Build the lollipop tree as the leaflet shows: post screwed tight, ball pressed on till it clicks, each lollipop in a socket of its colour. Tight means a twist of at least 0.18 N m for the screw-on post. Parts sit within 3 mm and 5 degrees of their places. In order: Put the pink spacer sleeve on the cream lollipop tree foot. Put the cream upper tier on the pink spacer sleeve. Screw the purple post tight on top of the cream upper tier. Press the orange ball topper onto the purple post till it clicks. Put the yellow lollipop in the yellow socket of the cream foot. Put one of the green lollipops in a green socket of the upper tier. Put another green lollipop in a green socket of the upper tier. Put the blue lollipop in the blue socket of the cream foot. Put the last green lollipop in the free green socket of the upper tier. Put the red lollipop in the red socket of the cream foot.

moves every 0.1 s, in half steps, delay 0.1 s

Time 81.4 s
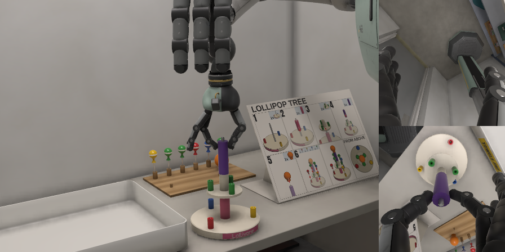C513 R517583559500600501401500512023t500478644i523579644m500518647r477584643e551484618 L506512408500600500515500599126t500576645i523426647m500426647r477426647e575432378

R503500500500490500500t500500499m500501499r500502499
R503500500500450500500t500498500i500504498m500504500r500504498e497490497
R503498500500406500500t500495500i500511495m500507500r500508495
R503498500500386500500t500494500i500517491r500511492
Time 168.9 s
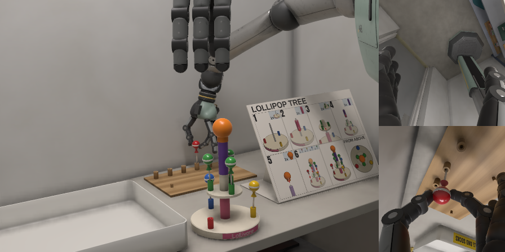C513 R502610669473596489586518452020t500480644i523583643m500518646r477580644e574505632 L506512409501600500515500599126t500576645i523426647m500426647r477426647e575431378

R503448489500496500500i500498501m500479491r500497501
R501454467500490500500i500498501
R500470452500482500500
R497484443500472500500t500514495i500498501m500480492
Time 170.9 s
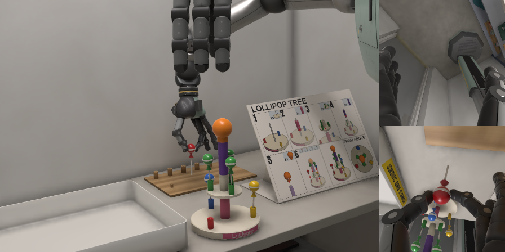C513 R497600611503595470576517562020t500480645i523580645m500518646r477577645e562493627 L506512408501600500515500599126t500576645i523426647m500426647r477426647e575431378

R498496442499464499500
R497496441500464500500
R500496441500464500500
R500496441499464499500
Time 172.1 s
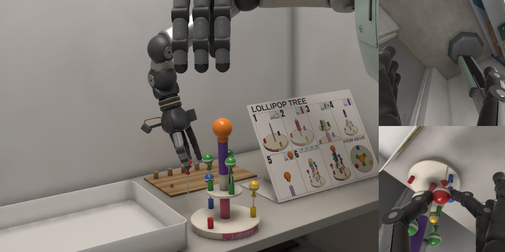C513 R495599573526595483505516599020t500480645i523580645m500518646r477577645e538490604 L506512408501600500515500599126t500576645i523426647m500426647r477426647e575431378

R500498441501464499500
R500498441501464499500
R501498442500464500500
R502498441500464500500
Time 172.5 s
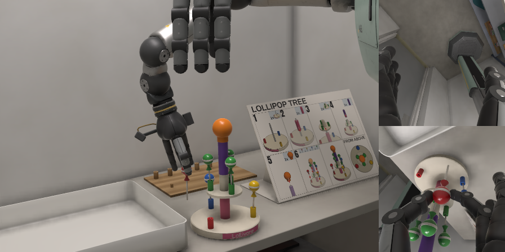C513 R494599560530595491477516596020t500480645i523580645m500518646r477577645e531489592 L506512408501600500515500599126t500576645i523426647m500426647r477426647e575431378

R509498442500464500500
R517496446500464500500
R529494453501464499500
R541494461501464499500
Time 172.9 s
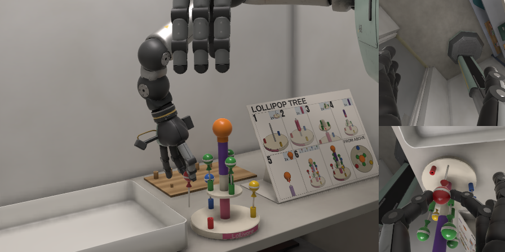C513 R497598548532595501452516586020t500480645i523580645m500518646r477577645e527487581 L506512408501600500515500599126t500576645i523426647m500426647r477426647e576431378

R546496470500468500500
R546500478500474500500
R540506491500484500500
R525516503m500483494
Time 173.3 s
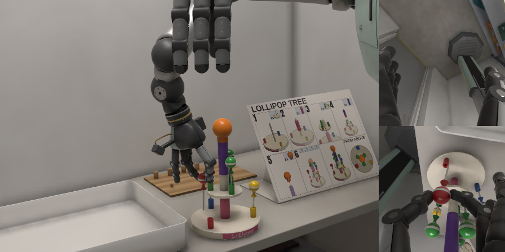C513 R506599542531595508436515575020t500480645i523580645m500518646r477577645e527485579 L506512408501600500515500599126t500576645i523426647m500426647r477426647e575431378

R513518507
hold
hold
hold
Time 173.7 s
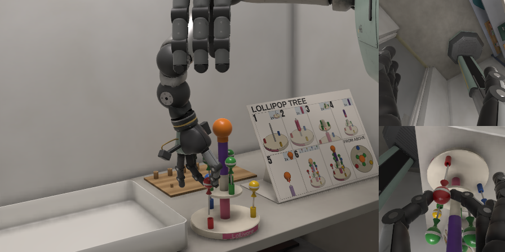C513 R507601543531595507436515575020t500480644i523580645m500518646r477577645e527486580 L506512408501600500515500599126t500576645i523426647m500426647r477426647e575431378

Rm500483494
Rt500512496m500484494
R503500503
R503500506500498500500
R503500506
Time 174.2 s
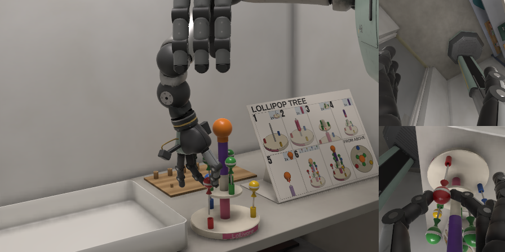C513 R507601543531595507436515575020t500480644i523580645m500518646r477577645e527486580 L506512408501600500515500599126t500576645i523426647m500426647r477426647e575431378

hold
hold
R503502503499500499500
R503504503497500497500
R503504503496502496500
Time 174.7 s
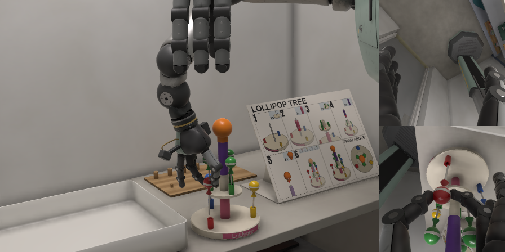C513 R507602544532594507435516574020t500480644i523580645m500518646r477577645e527487580 L506512408501600500515500599126t500576645i523426647m500426647r477426647e575431378

R503504503
R503504503500500497500
R503504503
R501504501
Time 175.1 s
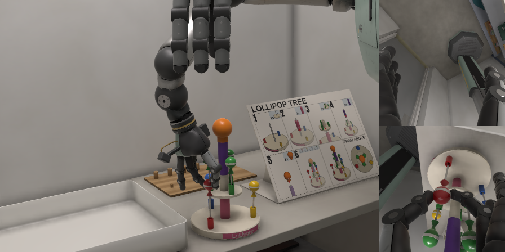C513 R508603544535594506436519575020t500480644i523580645m500518646r477577645e526488580 L506512408501600500515500599126t500576645i523426647m500426647r477426647e575431378

R501506501
R501508501
R504512501
R504516501
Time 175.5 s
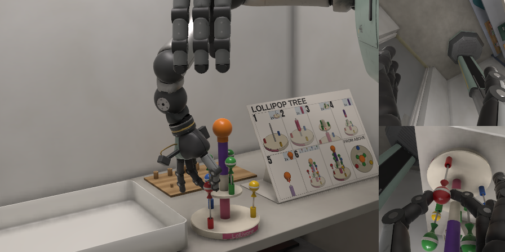C513 R507605544535594506436519575020t500480644i523580645m500518646r477577645e526489579 L506512408501600500515500599126t500576645i523426647m500426647r477426647e575431378

R504520501
R501520501
R501516501
R501510501
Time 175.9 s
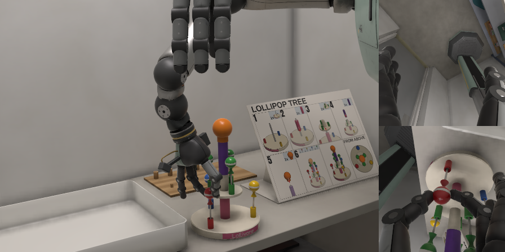C513 R507609544535594506436519575020t500480644i523580645m500518646r477577645e526492578 L506512408501600500515500599126t500576645i523426647m500426647r477426647e575431378

hold
hold
R504498501
hold
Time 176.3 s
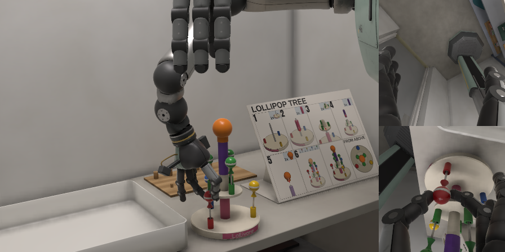C513 R507610544535594506436519575020t500480644i523580645m500518646r477577645e526493578 L506512408501600500515500599126t500576645i523426647m500426647r477426647e575431378

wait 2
Rt500507498m500490497
R501498501499498501500t500501500m500498500
Rt500499500m500501500
R503498503500500500500
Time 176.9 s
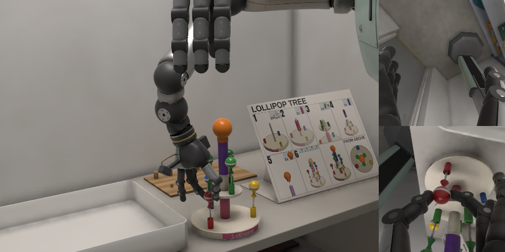C513 R507610544534594506435519574022t500479645i523580645m500519647r477577645e526493578 L506512408501600500515500599126t500576645i523426647m500426647r477426647e575431378

Rt500499499m500500499
Rm500501500
R500494497t500496500m500504500
R494488492t500492500i500510494m500509500r500511494
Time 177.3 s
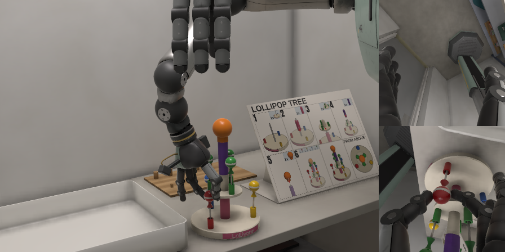C513 R507610544534594506436519574025t500477644i523580645m500521647r477577645e526493578 L506512408501600500515500599126t500576645i523426647m500426647r477426647e575431378

R484478485t500489501i500516490m500511500r500517491
R477468478t500488500i500517489m500511500
R471456469t500491500i500513491m500508500r500512492
R471446461i500508493r500510492
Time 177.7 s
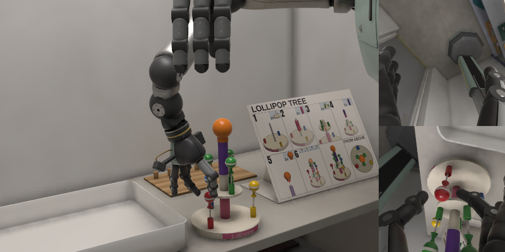C513 R503605540534594506436519574048t500467645i523596635m500532647r477593637e524489572 L506512408501600500515500599126t500576645i523426647m500426647r477426647e575431378

R474434455t500497500i500505496
R478428454i500502498
R483434458i500504496m500501500
R487446465i500503497r500501499
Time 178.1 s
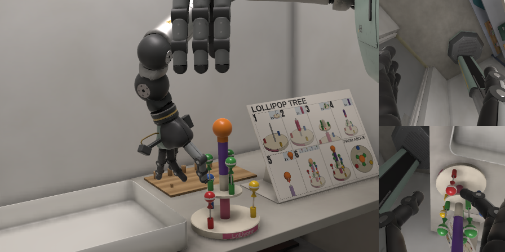C513 R497590529534594506436519574054t500463645i523600631m500535647r477601630e524482564 L506512408501600500515500599126t500576645i523426647m500426647r477426647e575431378

R488460475r500501499e501474462
R493474485i500504497e503474466
R496484493
Ri500502498
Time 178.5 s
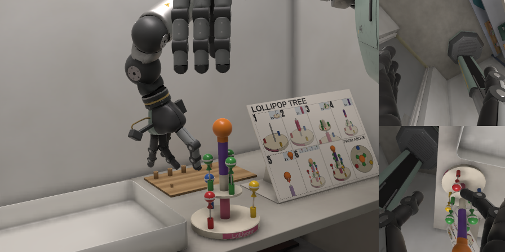C513 R494583524534594506436519574055t500463645i523602630m500536647r477602629e524476558 L506512408501600500515500599126t500576645i523426647m500426647r477426647e576431378

hold
hold
R504500501
hold
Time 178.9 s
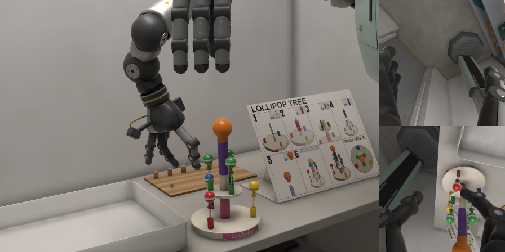C513 R494583524534594506436519574055t500463645i523603629m500536647r477602629e524476558 L506512408501600500515500599126t500576645i523426647m500426647r477426647e576431378

hold
R504500501
R504500501
hold
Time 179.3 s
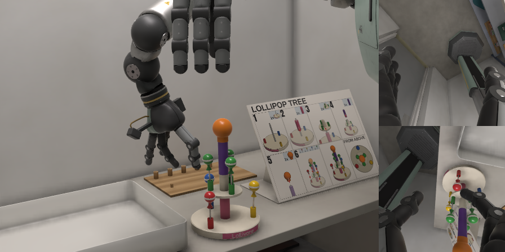C513 R494583524534594506436519574055t500463645i523603629m500536647r477602629e524476558 L506512408501600500515500599126t500576645i523426647m500426647r477426647e576431378

hold
hold
hold
hold
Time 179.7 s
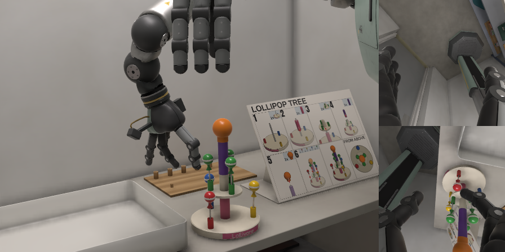C513 R494583524534594506436519574055t500463645i523603629m500536647r477602629e524476558 L506512408501600500515500599126t500576645i523426647m500426647r477426647e576431378

done
